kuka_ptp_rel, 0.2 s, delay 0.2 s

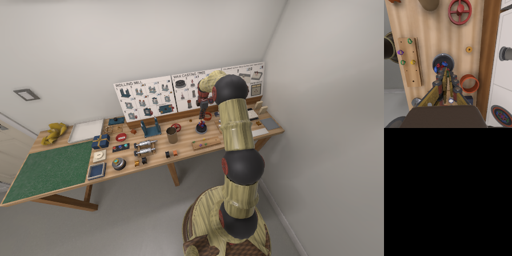R joints 10 31 20 75 0 54 -99, 700 -118 145, 0 0 -100, 100 -2 0, 4. Torso joints 255. Camera 52 167 890, 59 -19 -79, -30 -95 0

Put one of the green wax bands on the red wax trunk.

PTP_REL {A1 -0.03, A2 0.03, A3 0.04, A4 0.01, A5 0.00, A6 -0.09, A7 0.04}
GRIP(0.4)
